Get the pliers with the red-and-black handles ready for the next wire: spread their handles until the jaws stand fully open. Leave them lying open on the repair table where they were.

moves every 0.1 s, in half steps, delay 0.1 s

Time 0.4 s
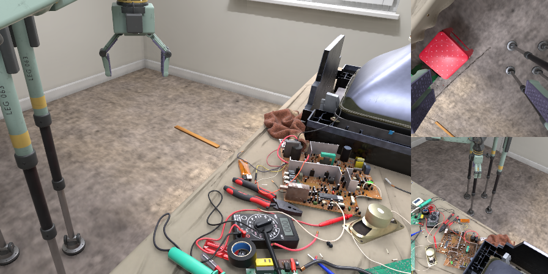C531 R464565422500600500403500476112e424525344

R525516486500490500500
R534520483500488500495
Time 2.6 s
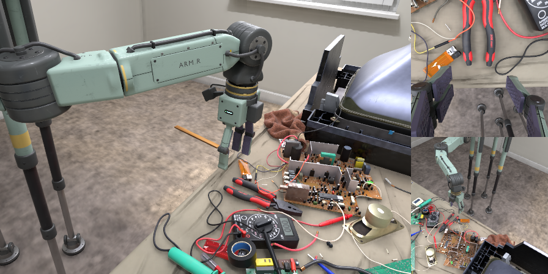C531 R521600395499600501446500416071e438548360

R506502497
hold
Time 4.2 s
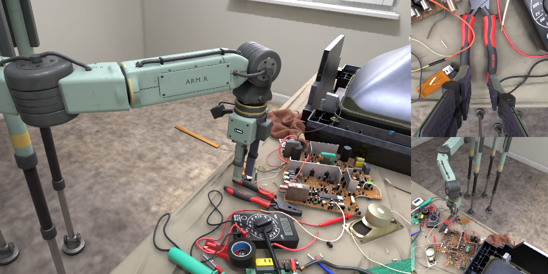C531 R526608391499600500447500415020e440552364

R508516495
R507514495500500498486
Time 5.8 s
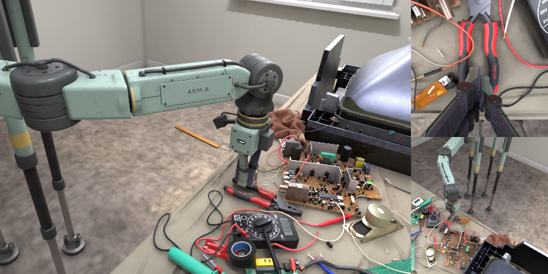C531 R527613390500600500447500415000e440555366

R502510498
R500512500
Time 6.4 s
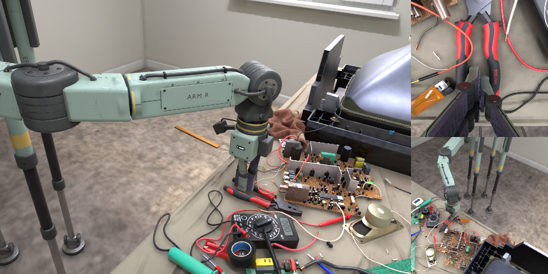C531 R528616390500600500447500415000e440556366

R502510500
R502510500
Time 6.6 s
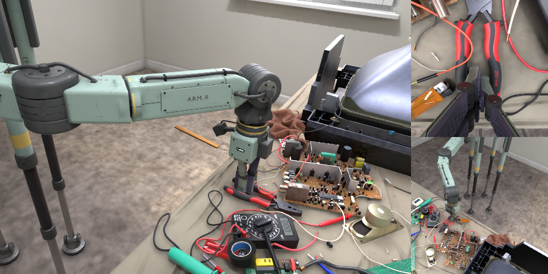C531 R528618390500600500447500415000e440557366

R502508500
R500506500
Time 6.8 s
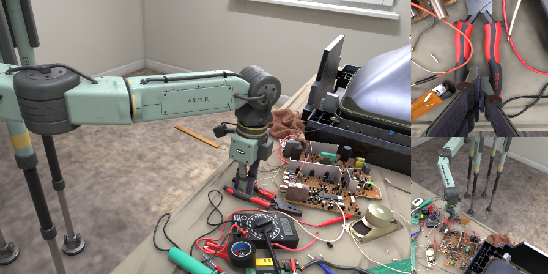C531 R528619390500600500447500415000e441557366

R500508500
hold
R500500500
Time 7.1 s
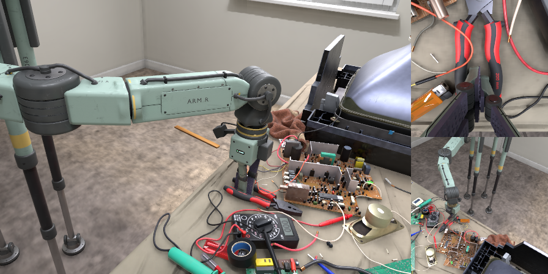C531 R528619390500600500447500415000e441557366

hold
hold
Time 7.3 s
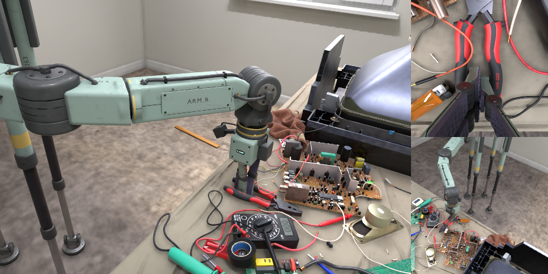C531 R528619390500600500447500415000e441557366

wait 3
R498502498500498500514
R498502496500494500509
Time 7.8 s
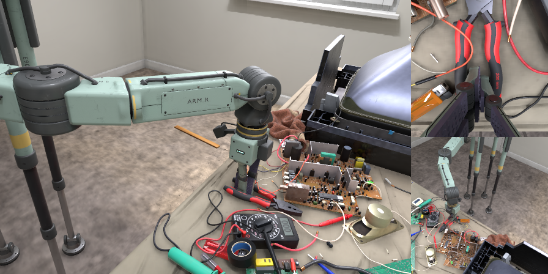C531 R528619390500600500447500415000e441557366

R497502494500492500500
R497502492500494500511
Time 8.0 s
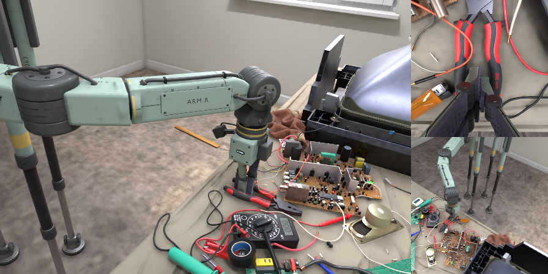C531 R528619390500600500448500414000e440557365

R497502492500494502500
R499502494500494502515
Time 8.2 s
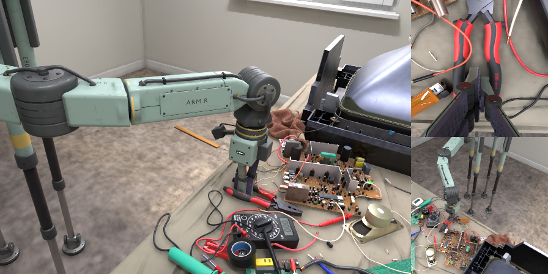C531 R527619389500600500451500413000e440557364

R498502496500494500500
R498502496500494500511
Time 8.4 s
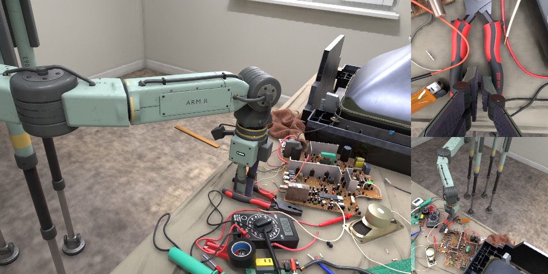C531 R527618388500600500452500412007e440557364

R497504494500492500500
R496504496500492500505
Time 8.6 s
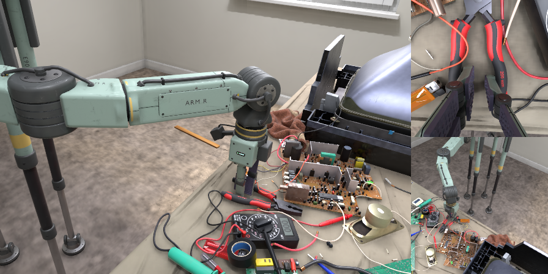C531 R527618388500600500454500411018e440557364

R496502496500494500500
R496502496500494500500
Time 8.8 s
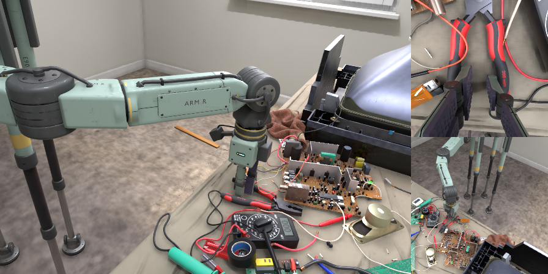C531 R526618387500600500457500410022e439557363

R498502498
hold
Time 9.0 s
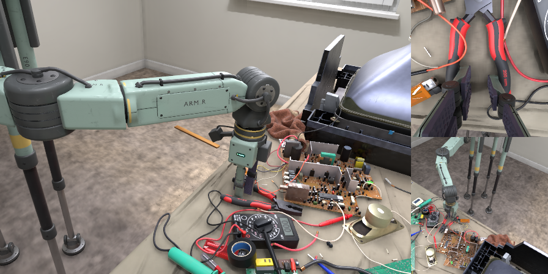C531 R526618387500600500459500409023e439557362

hold
R498500498500498502503
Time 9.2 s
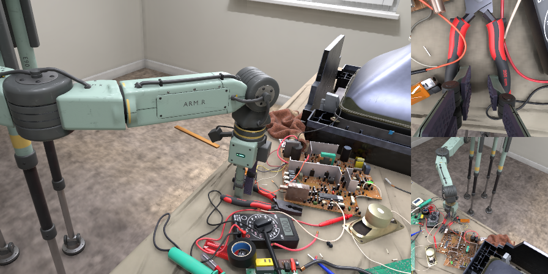C531 R526618387500600500459500409023e439557362

R499500494500496500507
R499500494500494500500
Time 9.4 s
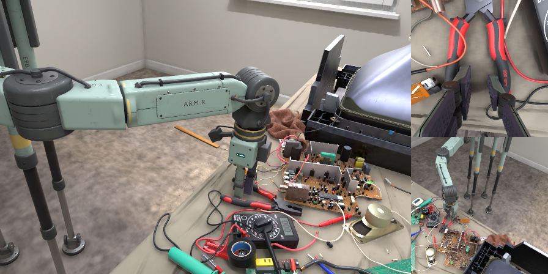C531 R526618387500600500460500409023e439557362

R498498496500494500505
R498498496500494500500
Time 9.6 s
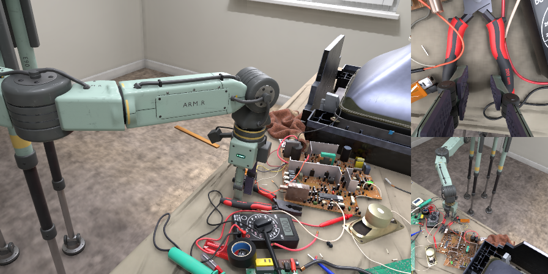C531 R526618386500600500461500408030e439557361

R496498496500494500505
R496500496500494500500
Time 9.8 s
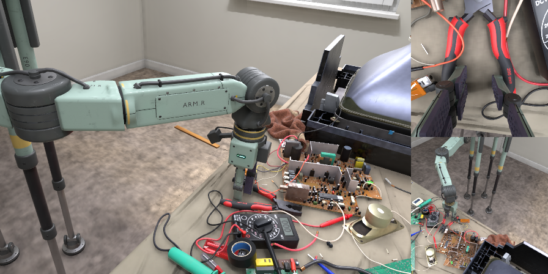C531 R526618386500600500463500407033e439557361

R498500496500494500505
R499500494500494500500
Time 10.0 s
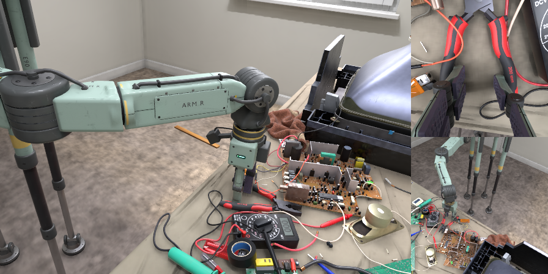C531 R525618385500600500466500406038e439557360

R499498494500494500500
hold
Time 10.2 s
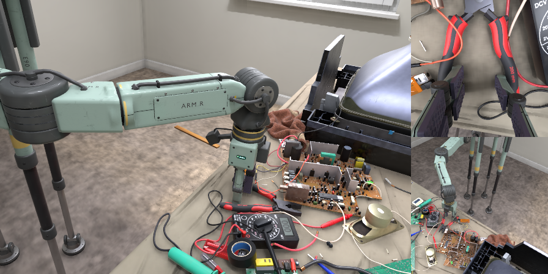C531 R525618385500600500468500405041e438557359

hold
hold
